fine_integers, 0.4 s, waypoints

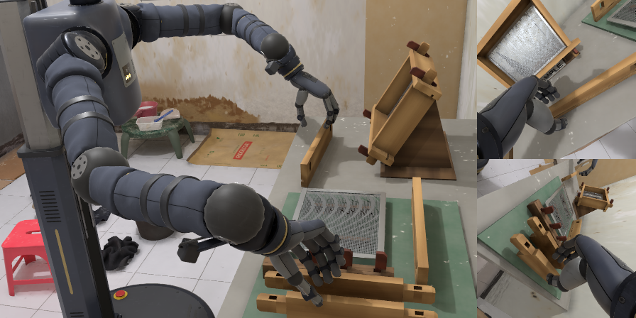R 524 -635 909, 49 -11 -87, 22 98 -1, 32, tips 15 23 124, 21 70 125, 4 70 126, -12 71 122, -27 73 109. L 580 55 903, 0 0 -100, -96 28 0, 44, tips 15 -17 124, 21 -76 125, 4 -77 125, -12 -77 122, -27 -79 109. Camera 472 -1287 1413, -7 91 -41, 100 4 -8
52358,-63537,90873,2842,26057,-864,3205,1516,2325,12421,2087,7047,12520,423,7013,12581,-1222,7119,12161,-2742,7314,10896,58021,5545,90326,-18814,25150,22,4420,1451,-1723,12430,2081,-7609,12507,423,-7676,12494,-1220,-7713,12152,-2742,-7904,10892

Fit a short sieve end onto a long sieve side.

52621,-63676,88618,2843,26060,-863,3241,1514,2298,12424,2084,7074,12533,426,7005,12584,-1225,7113,12165,-2736,7298,10895,57874,624,89746,-18714,25225,34,4408,1459,-1708,12377,2078,-7629,12509,427,-7685,12491,-1224,-7695,12149,-2736,-7889,10893
